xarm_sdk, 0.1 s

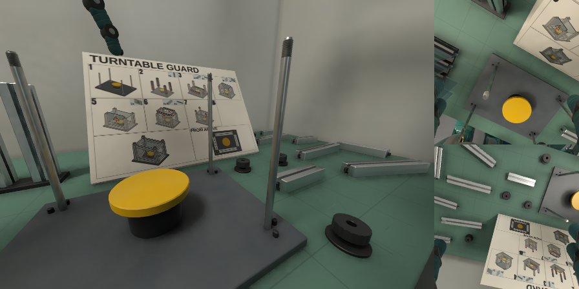R 305 -433 429, 0 0 -100, 0 100 0, 126, tips 0 -75 146, 12 74 147, -12 74 147. L 451 -67 240, 0 0 -100, 14 -99 0, 126, tips 0 75 145, 12 -74 147, -12 -74 147. Base. Head -46 15. Camera 166 -67 149, 67 -69 -27, -72 -70 0
right.set_servo_cartesian([305.2, -433.4, 428.7, 180.0, 0.0, 180.0])
right.set_gripper_position(850)
right.move_thumb(0.0, -74.9, 145.6)
right.move_index(11.5, 73.6, 146.7)
right.move_middle(-11.5, 73.6, 146.7)
left.set_servo_cartesian([451.4, -67.5, 239.6, 180.0, 0.1, 8.2])
left.set_gripper_position(850)
left.move_thumb(0.0, 75.1, 145.4)
left.move_index(11.5, -74.1, 146.5)
left.move_middle(-11.5, -74.1, 146.5)
base.move(0.0, 0.0, 0.0)
head.move(-45.9, 15.5)

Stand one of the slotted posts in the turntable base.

right.set_servo_cartesian([304.7, -433.2, 429.2, 180.0, 0.1, 180.0])
left.set_servo_cartesian([467.8, -61.4, 240.6, 180.0, 0.1, 16.2])
